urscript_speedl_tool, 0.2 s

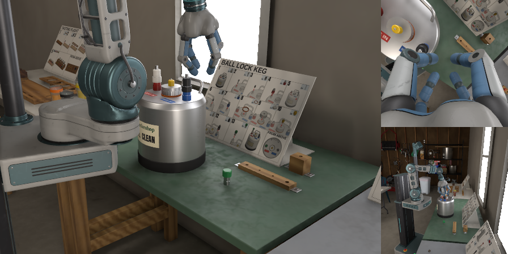R 36 230 1131, 14 97 17, 60 6 -80, 41, tips 0 -30 157, 30 0 158, 0 29 157, -30 0 157. Base. Camera 554, 0 34 94, 100 -1 0

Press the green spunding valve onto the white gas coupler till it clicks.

speedl(in_tool([-0.009, 0.173, 0.150, -0.09, 0.35, 0.35]), a=5)
rq_move(189)
set_thumb([0.000, 0.000, 0.000])
set_index([0.000, 0.000, 0.000])
set_middle([0.000, 0.000, 0.000])
set_ring([0.000, 0.000, 0.000])
set_base([0.000, 0.000, 0.00])
